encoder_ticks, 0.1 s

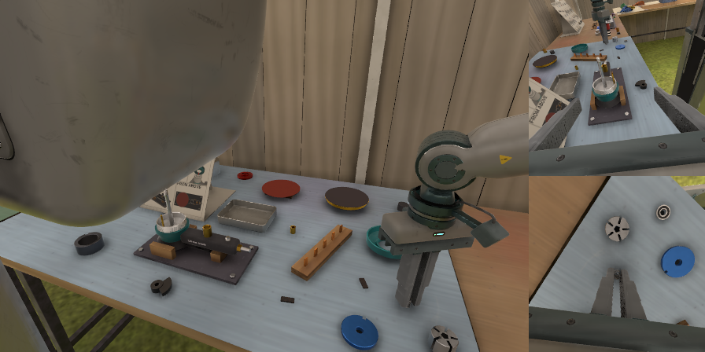R joints 66 64 -117 134 -135 66 -127, 319 -316 26, 0 1 -100, -50 86 1, 11. L joints 56 87 -114 114 164 -43 42, 272 307 129, 0 -91 -41, -100 0 0, 128. Torso joints 871. Base. Camera -105 -228 431, 83 36 -42, 38 -92 -2
2795,2774,716,3573,511,2794,602,11,2682,3035,750,3346,3912,1553,2521,128,871,0,0,2048

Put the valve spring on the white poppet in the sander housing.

2839,2772,732,3626,554,2848,593,9,2681,3035,750,3345,3912,1553,2521,128,871,0,0,2048
